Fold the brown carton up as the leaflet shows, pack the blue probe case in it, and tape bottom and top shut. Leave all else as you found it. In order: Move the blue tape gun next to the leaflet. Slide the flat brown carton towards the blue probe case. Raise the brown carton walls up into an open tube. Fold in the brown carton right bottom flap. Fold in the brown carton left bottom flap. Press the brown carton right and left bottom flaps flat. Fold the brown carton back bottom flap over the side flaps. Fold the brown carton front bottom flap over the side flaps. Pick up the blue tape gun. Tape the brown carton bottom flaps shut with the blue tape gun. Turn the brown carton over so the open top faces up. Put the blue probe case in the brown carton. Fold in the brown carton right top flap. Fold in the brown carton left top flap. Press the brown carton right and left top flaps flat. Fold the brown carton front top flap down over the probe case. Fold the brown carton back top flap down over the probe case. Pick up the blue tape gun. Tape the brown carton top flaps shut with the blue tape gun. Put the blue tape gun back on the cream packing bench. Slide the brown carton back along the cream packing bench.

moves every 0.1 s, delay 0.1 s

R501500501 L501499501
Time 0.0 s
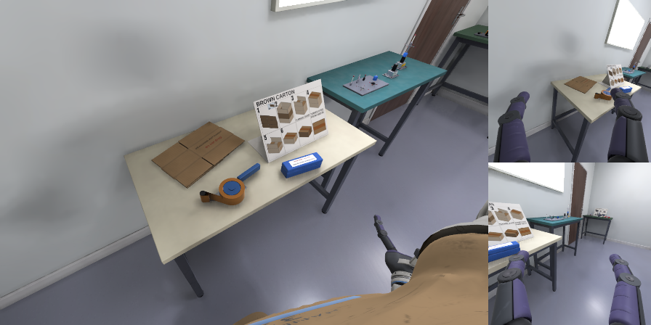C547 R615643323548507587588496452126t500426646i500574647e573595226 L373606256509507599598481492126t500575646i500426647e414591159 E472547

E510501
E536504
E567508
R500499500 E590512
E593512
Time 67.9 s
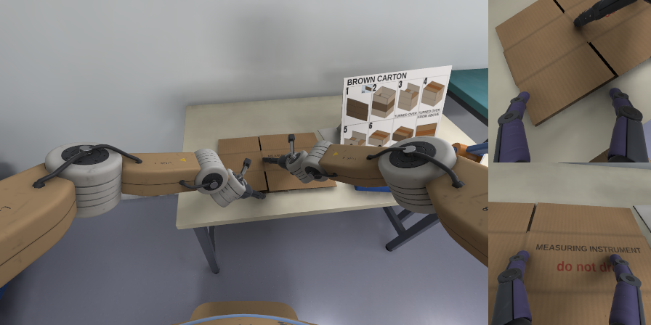C550 R537649385498568573600497506126t500426646i500574647e566563300 L498649352514585551591509459126t500573646i500426647e439564300 E500550

L500500500485499504500t500501500
L500497498494500502500
Rt500503501
hold
hold
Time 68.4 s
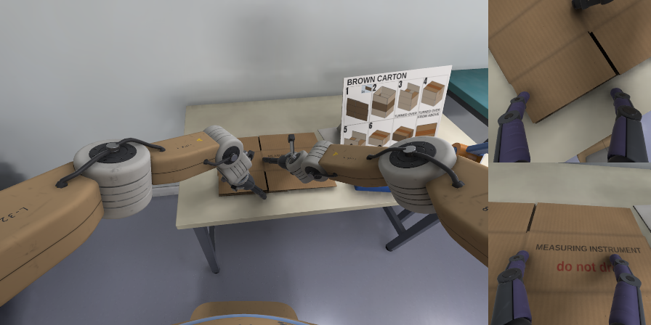C550 R537649385498568573600497506126t500425646i500574647e566563300 L498650352509593534591506458126t500575646i500426647e453560297 E500550

hold
Rt500502501
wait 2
L498499503502500499500e495506499
L498499506504500499500e494506499
L497500508503500499500e501501498
L498499508e510498497
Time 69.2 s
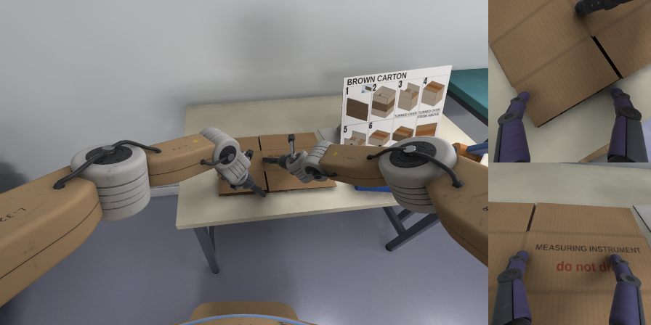C550 R537649385498568573600497506126t500425646i500574647e566563300 L497650355510592538591507458126t500575646i500426647e452562297 E500550

L499498507
L499498505
L499498502502500500500
L498497501504499499500
L498497500509499497500t500497501
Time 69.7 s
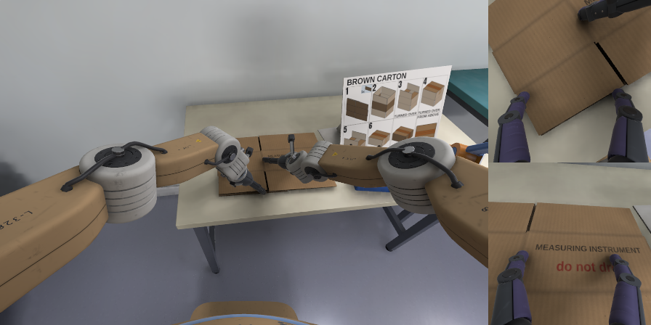C550 R537649385498568573600497506126t500425646i500574647e566563301 L497650358511592539590507457126t500577645i500426647e454561296 E500550

L498497499515499495500e465505509
L498497498519498494500t500496501
L498497497519498494500t500495502e478503503
L498498497518498494500t500494502
L498498498519498494500
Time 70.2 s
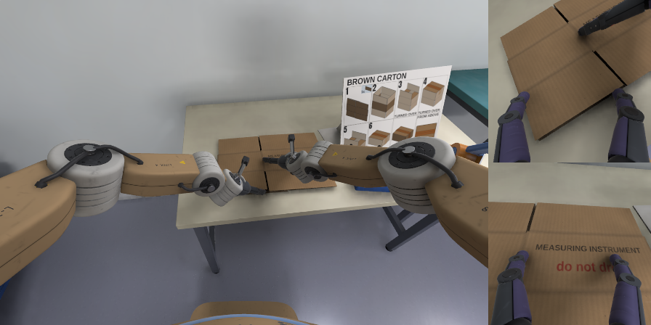C550 R537649385498568573600497506126t500425646i500574647e566563301 L497649357519574565591512460126t500577645i500426647e438564300 E500550

L498499498519498494500t500494502
L498499498519499494500
L497499498519499494500t500494503
L497499498519498495500t500494503
L498499500516498496500
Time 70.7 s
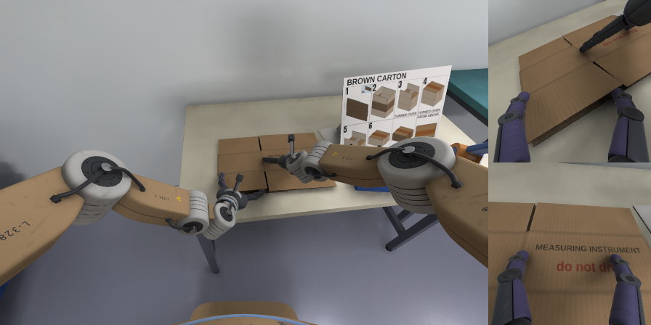C550 R537649385498568573600497506126t500425646i500574647e566563301 L497649356524549583592515464126t500576645i500426647e439567298 E500550

L498498503512499496500e507519487
L498497506507499497500
L497496509503499499500
Lt500497501
hold
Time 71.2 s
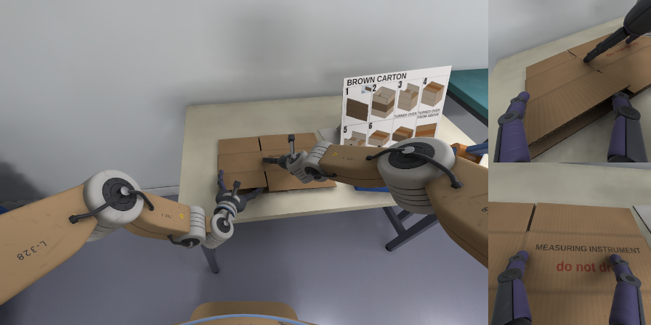C550 R537650385498568573600497506126t500425646i500574647e566563300 L496648359526536590593517467126t500573647i500426647e442574294 E500550

L499498501t500498500
hold
L498497500500498500500t500499500
L496490499498495502500
L494482500497493505500t500499501
L493477503498495504500
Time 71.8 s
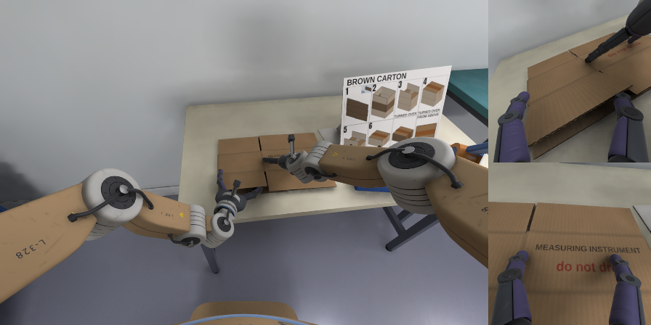C550 R537650385498568573600497506126t500425646i500574647e566563300 L495647359523537590593518469126t500574646i500426647e442573295 E500550

L491477506
R501506494 L490479509
L491482511
L493483514t500495502
Rt500504502 L496488513
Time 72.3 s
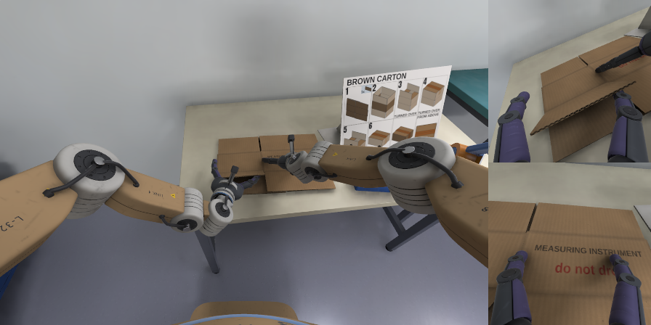C550 R537650385497569573600497507126t500424645i500574647e566563300 L491637363517539590594521473126t500576645i500426647e436565300 E500550

L501503500t500494502
Rt500505502 L504518488
L503524483501497501500t500494502
R501505495 L500521483502494503500
R501497501 L495514484503492505500t500498501
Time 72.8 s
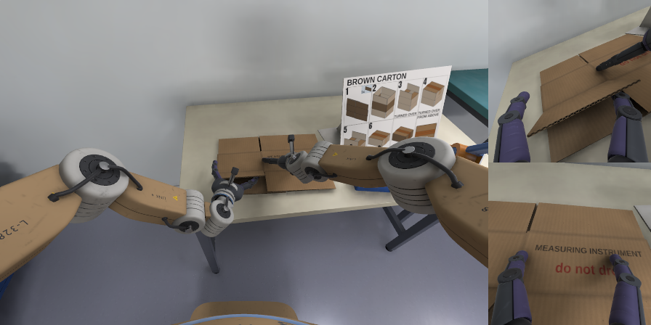C550 R537650385497569573600497507126t500424646i500574647e566563301 L492641362516539591594522474126t500572647i500426647e439568298 E500550

R501488505499499495500 L490507487503492505500t500502499
R503481502501501496500 L491502492502495503500t500504499e505504497
R505479491502503497500t500501500 L496499496e504498500
R510483472503506498500t500498499 Lt500502499
R513488456505508499500t500497499 L499498498
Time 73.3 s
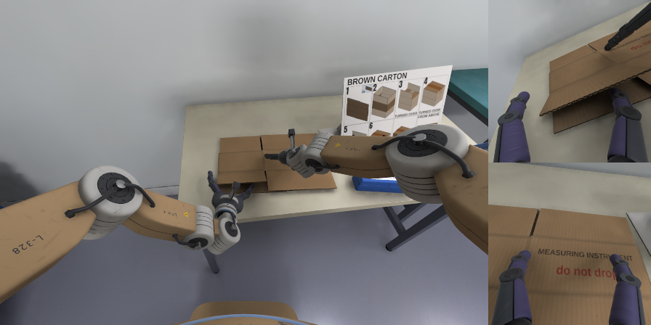C550 R538644384501569573600493505126t500428647i500574647e569558302 L488646356505535593595528484126t500574647i500426647e443572294 E500550

R514491448505509499500
R512493448505508499500 L499499499
R507498448504506500500
R502503449502504500500 L499499498
R496509452
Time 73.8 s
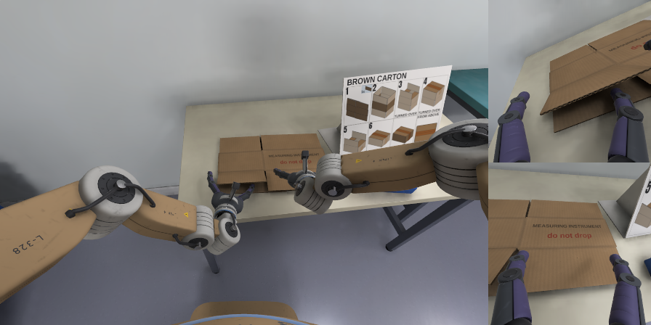C550 R544640359511562577599492492126t500425646i500574647e582557301 L488646356505536593595528485126t500574646i500426647e442572294 E500550

R490512460
R483514478501501499500
R477514495
R478511507
R484507512
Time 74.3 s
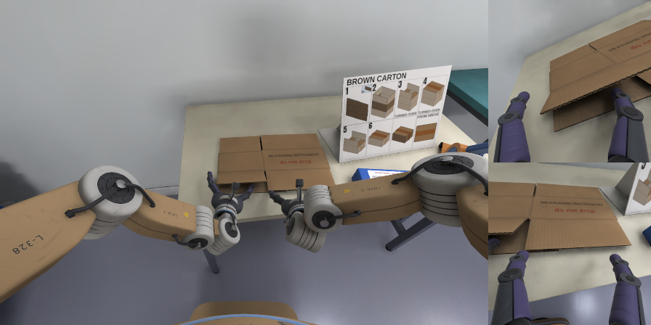C550 R538647344513561578599492490126t500425646i500574647e578568297 L488646356504536593595528485126t500574646i500426647e442572294 E500550

R489504514
R493502513
R497503508
R500505502
R500507499
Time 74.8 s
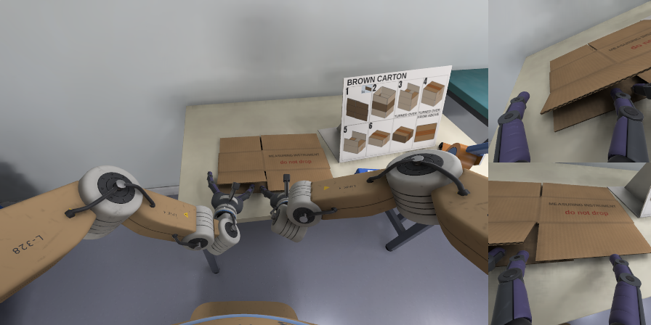C550 R533650350514561578599491489126t500425646i500574647e569568298 L488646356504536593595528485126t500574646i500426647e442572294 E500550

R500510498
R500510498
hold
Rt500501500
L499499500
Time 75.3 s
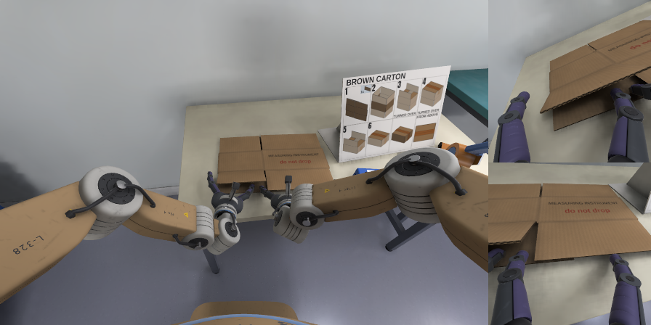C550 R532652351511560579599497489126t500425646i500574647e569567299 L488646357505536593595528485126t500574646i500426647e442573295 E500550

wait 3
L498499500
Rt500501501
hold
hold
L498499506500502500500
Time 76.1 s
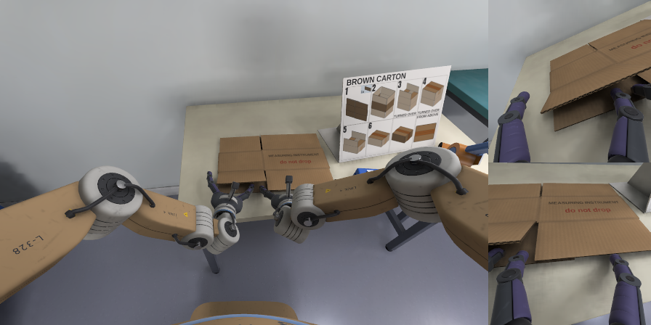C550 R533652351510561579599497489126t500425646i500574647e569567299 L488646357504536593595528485126t500574646i500426647e442573295 E500550

L497500512500503500500
Rt500502500 L498501514500503500500
L498501514
L498500514
L498499515
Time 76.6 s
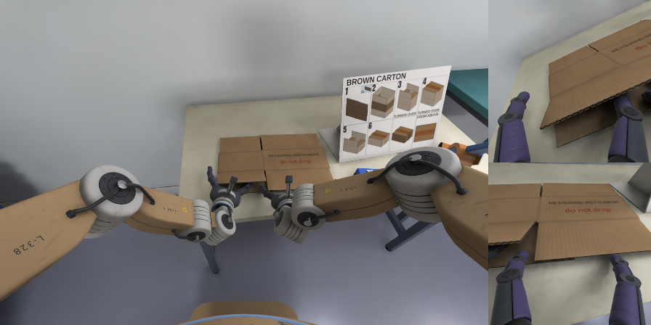C550 R532652351510561579599497489126t500425646i500574647e569567299 L487647363508535593594529481126t500574646i500426647e443572295 E500550

Rt500502501 L499498516
L499498516
L499499516
Rt500502502 L499499515
L498498509
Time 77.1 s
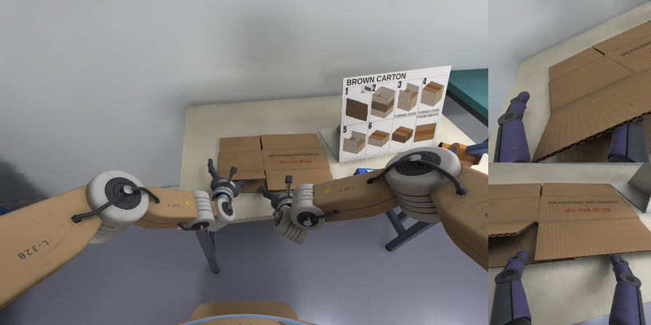C550 R532652351510561579599497489126t500425645i500574647e569567299 L487647372508536593594529481126t500575645i500426647e445574293 E500550

L498497503t500499501
L499492501501498496500
L499487500502497492500t500498502
L497479499500497489500
Rt500502500 L494472499497497488500t500497501
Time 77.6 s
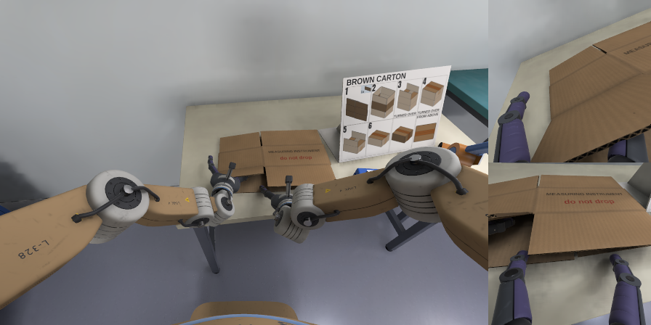C550 R532652351510560579599497489126t500425647i500574647e569567299 L486644374509534594595524482126t500576646i500426647e444573294 E500550

L489467500495498487500
L484467501494498487500
L479469501494499490500e459474511
R500507498 L475470500494499494500
L472474500495500497500t500499500
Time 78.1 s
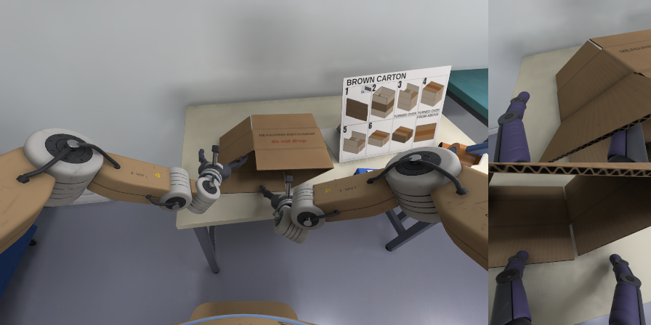C550 R532652351510560579599497489126t500425646i500574647e569567299 L480630373513541590599503484126t500574646i500426647e427559303 E500550

L469478500496500498500t500499500
L467483500496500499500
L466487500496500500500
L465490499496499500500
L464494498497498500500
